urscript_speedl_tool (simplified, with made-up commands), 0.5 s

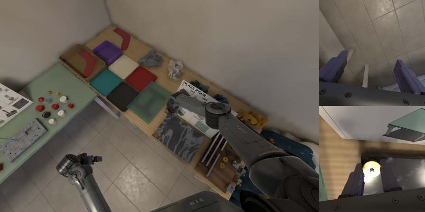R 93 954 312, 0 100 -1, 92 -1 -40, 33. L -421 824 -37, 0 100 0, -96 0 -30, 94. Base. Head -17 68. Camera 986, 0 92 38, 100 0 0

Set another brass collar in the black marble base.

right: speedl(in_tool([-0.002, 0.003, -0.011, 0.00, 0.00, 0.00]), a=5)
right: rq_move(121)
left: speedl(in_tool([0.000, 0.000, 0.000, 0.00, 0.00, 0.00]), a=5)
left: rq_move(0)
set_base([0.000, 0.000, 0.000])
set_head([0.00, 0.00])
